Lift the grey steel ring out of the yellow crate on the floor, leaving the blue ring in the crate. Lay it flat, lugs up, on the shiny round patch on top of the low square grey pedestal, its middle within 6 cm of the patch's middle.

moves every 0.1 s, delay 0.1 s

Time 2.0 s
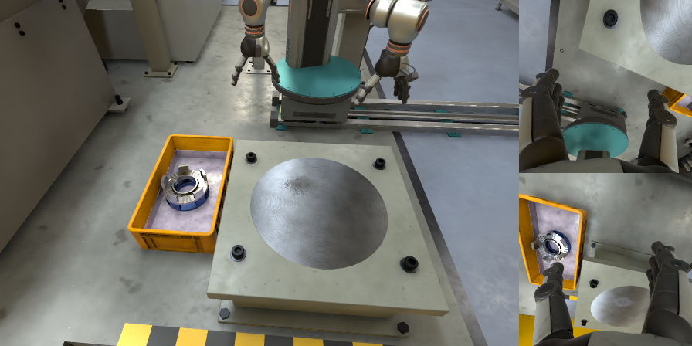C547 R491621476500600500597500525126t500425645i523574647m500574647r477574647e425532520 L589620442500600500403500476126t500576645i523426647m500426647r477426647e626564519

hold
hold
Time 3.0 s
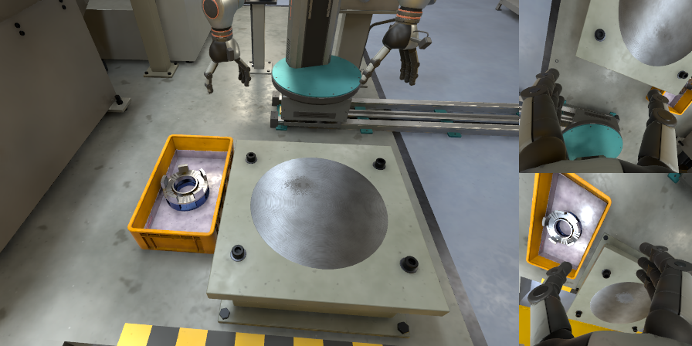C547 R467616458501600501586499550099t500439645i523555646m500555646r477555646e419514514 L589601442492598482404487477126t500576645i523426647m500426647r477426647e632568525

R456490468500486500500t500508500i500495500m500495500r500495500 L501470501492500504500
R457490469500486500500t500509499i500497500m500497500r500497500 L500470501492500504500
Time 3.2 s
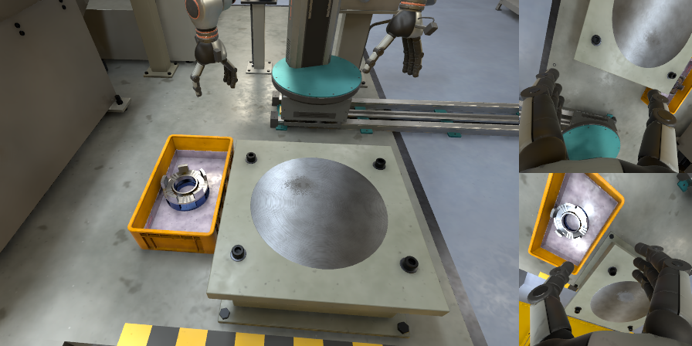C547 R457614451501600501581498559089t500442645i523549647m500549647r477549647e418510512 L589594442489596476404483478126t500576645i523426647m500426647r477426647e633569526

R457491469500486500500t500499500 L500470500492500504500e505501502
R457491469500486500500t500509500i500492500m500492500r500492500 L500469500492500504500e506500501
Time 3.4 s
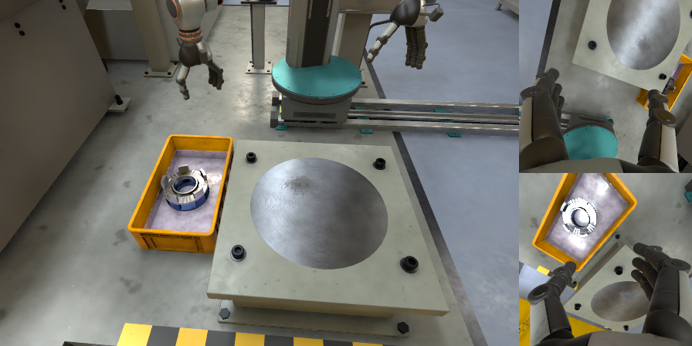C547 R448612444501600502574498567084t500447645i523548647m500548647r477548647e419509511 L589587442486594470405479479126t500576645i523426647m500426647r477426647e633570527

R458491469501486500500t500502500i500499500m500499500r500499500 L500469500492500504500
R457491469500486500500t500506500i500498500m500498500r500498500 L501470501492500504500
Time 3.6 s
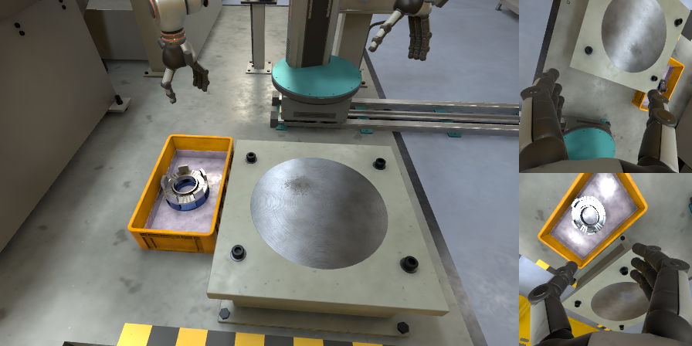C547 R439610437502600502566497575081t500447645i523546647m500546647r477546647e420510509 L589580442483592464405475481126t500576645i523426647m500426647r477426647e635570528

R457491469500486501500t500502500i500503500m500503500r500503500 L501470501492500504500
R458491470500486501500 L500470501492500504500
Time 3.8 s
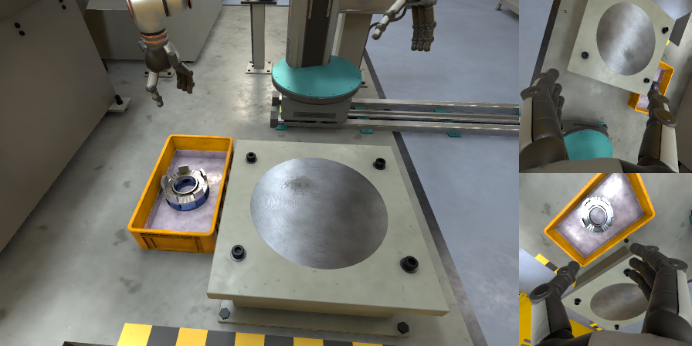C547 R429608430503600503558496581076t500451645i523544647m500544647r477544647e422514507 L589574442480589458406471482126t500576645i523426647m500426647r477426647e635570528

R464492473500488501500 L500470500492500504500e503499498
R471494479500490501500 L500472500492500504500e504498497
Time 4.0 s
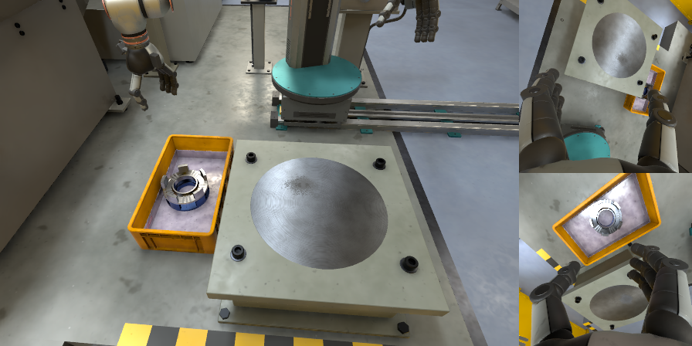C547 R420606424503600503549496587076t500452645i523545647m500545647r477545647e425518502 L589567442478585453407467484126t500576645i523426647m500426647r477426647e635570528

R484497488 L500482500
hold
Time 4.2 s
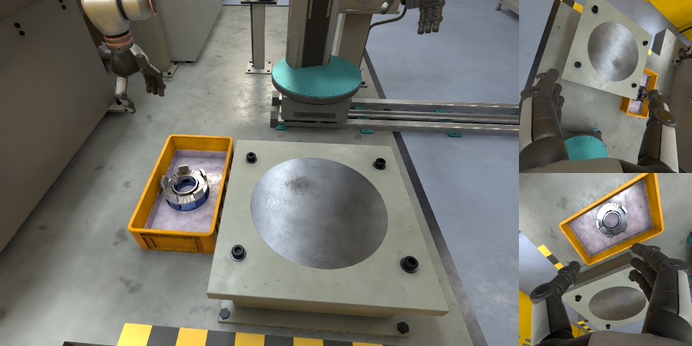C547 R414604419503600503542496591077t500452645i523546647m500546647r477546647e429520497 L589560442475581447408463486126t500576645i523426647m500426647r477426647e636569527

R499500499
hold
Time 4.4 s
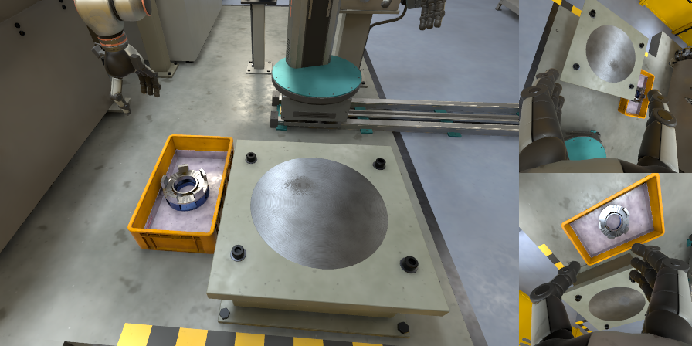C547 R412604418502600503541496591077t500452645i523546647m500546647r477546647e430521496 L589559442475581447408463487126t500576645i523426647m500426647r477426647e635569527

hold
R500502500 L500502500
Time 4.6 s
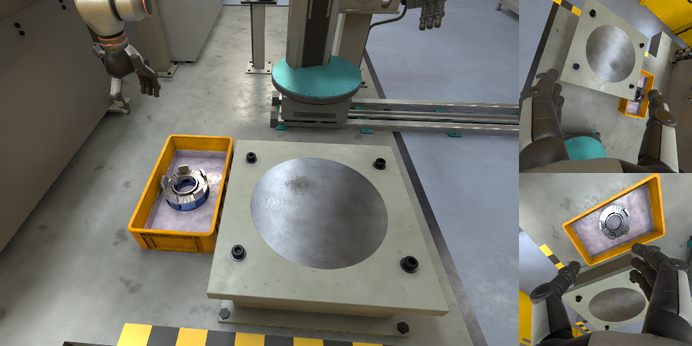C547 R412604418502600503541496591077t500452645i523546647m500546647r477546647e430521496 L589559442475581447408463487126t500576645i523426647m500426647r477426647e635569527

R500506500e500506500 L500505500e501506501
R500509500e500510500 L500509500e501510501
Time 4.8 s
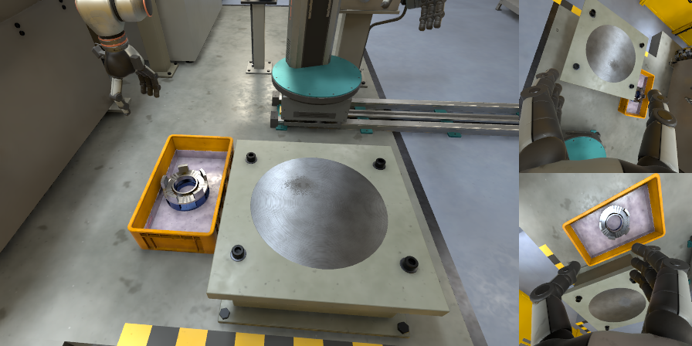C547 R412604418501600503541496591077t500452645i523546647m500546647r477546647e430521496 L589559442475581447408463487126t500576645i523426647m500426647r477426647e635569527

R500512500e499513501 L500512500e500514500
R500515500e499515500 L500515500e500517500
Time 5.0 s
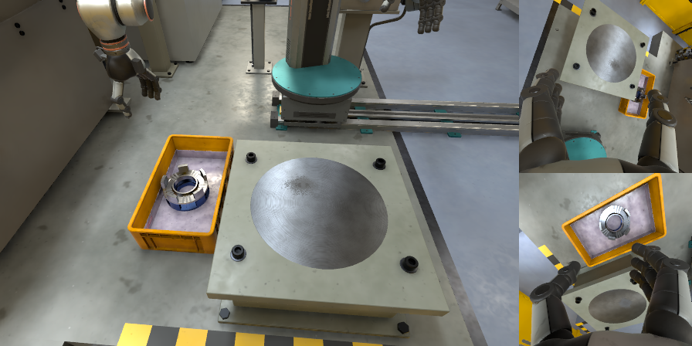C547 R412607418501600503541496591077t500452645i523546647m500546647r477546647e430523496 L589562442475581447408463487126t500576645i523426647m500426647r477426647e636571527

R500519500e500519500 L500519500e500520500
R500522500e501521500 L500522500e501521502
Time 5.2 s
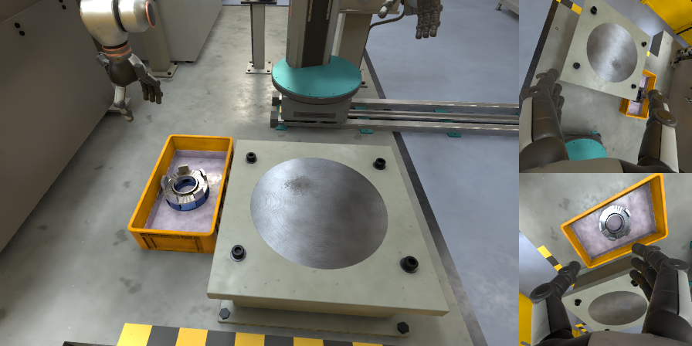C547 R412611418501600503541496591077t500452645i523546647m500546647r477546647e430527496 L589566442475581447408463487126t500576645i523426647m500426647r477426647e635575527

R500525500e502523499 L500525500e501522504
R500524500e502522499 L500524500e501522504
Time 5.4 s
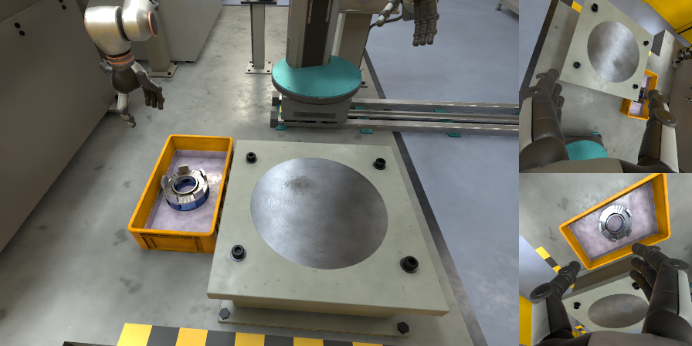C547 R412616418501600503541496591077t500452645i523546647m500546647r477546647e430531496 L589571442475581447408463487126t500576645i523426647m500426647r477426647e636579528

R500521500e501520499 L500521500e501521502
R500519500e500519500 L500519500e500520501
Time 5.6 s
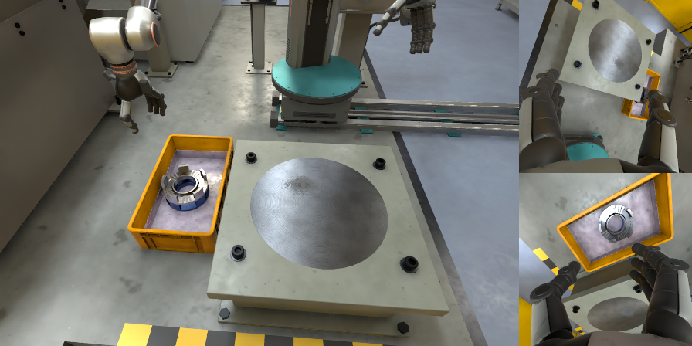C547 R412621418502600503541496591077t500452645i523546647m500546647r477546647e430536496 L589576442475581447408463487126t500576645i523426647m500426647r477426647e636584528

R500519500e500519500 L500519500e500520501
R500519500e500519500 L500518500e500520500
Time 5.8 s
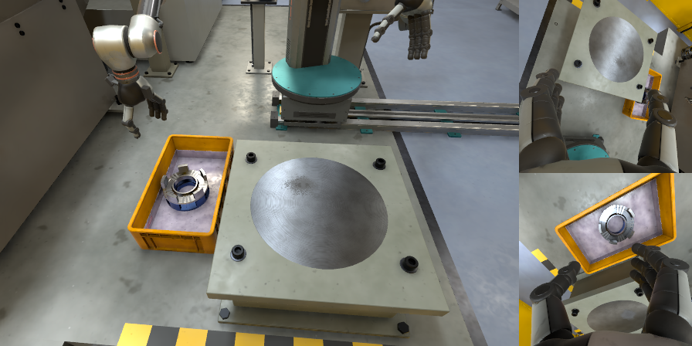C547 R412625418501600503541496591077t500452645i523546647m500546647r477546647e430540496 L589580442475581447408463487126t500576645i523426647m500426647r477426647e636588528

R500519500e500519500 L500519500e501520500
R500518500e500519500 L500519499e501520500
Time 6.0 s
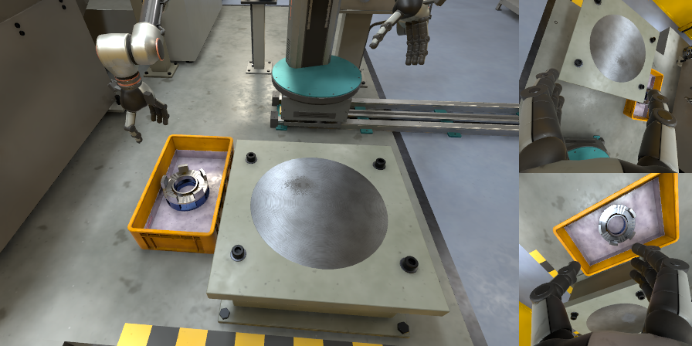C547 R412630418501600503541496591077t500452645i523546647m500546647r477546647e430545496 L589584442475581447408463487126t500576645i523426647m500426647r477426647e636592528

R500518500e500519500 L500519499e500520500
R500519500e499519500 L500518500e500520500
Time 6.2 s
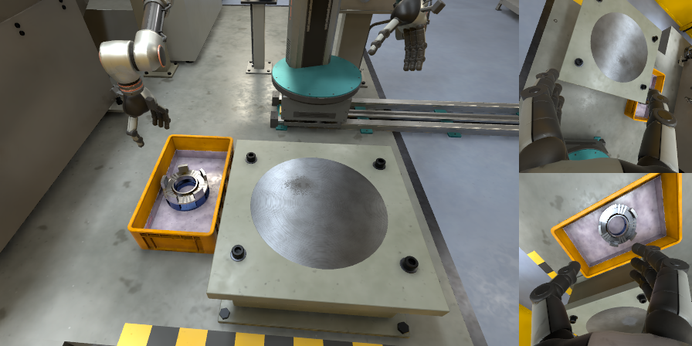C547 R412634418501600503541496591077t500452645i523546647m500546647r477546647e430549496 L589589442475581447408463487126t500576645i523426647m500426647r477426647e636597528

R500521500e500520500 L500520500e500521501
R500520500e500520500 L500520500e500521501
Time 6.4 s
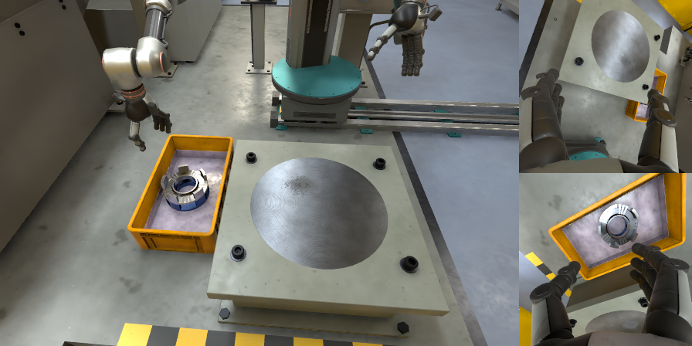C547 R412638418501600503541496591077t500452645i523546647m500546647r477546647e430553496 L589593442475581447408463487126t500576645i523426647m500426647r477426647e636601528

R500519500e500520500 L500520500e500520501
R500519500e500519500 L500519500e501520501
